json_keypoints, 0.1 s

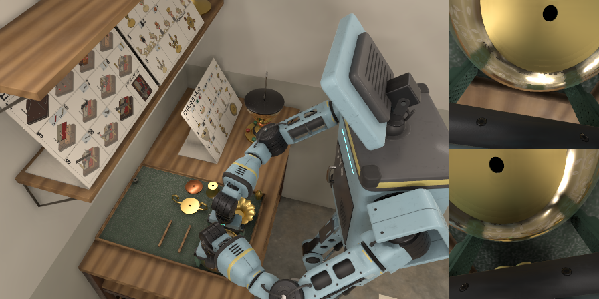R 453 10 21, -2 -6 -100, 96 -27 0, 110. L 491 152 20, 1 5 -100, -97 26 0, 110. Base. Camera 418 722 1274, 3 -67 -74, -100 -4 -1
{"right": {"points": [454.6, 17.5, 140.3, 390.0, 27.8, 20.6, 515.1, -7.6, 20.6]}, "left": {"points": [489.2, 146.8, 140.3, 427.9, 169.4, 20.5, 553.5, 135.5, 20.4]}, "base": [0.0, 0.0, 0.000]}

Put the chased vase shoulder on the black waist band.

{"right": {"points": [456.3, 26.4, 139.1, 393.5, 42.6, 19.1, 518.1, 7.0, 19.1]}, "left": {"points": [487.0, 136.1, 139.0, 424.5, 154.3, 19.2, 549.2, 119.3, 18.8]}, "base": [0.0, -0.1, 0.000]}
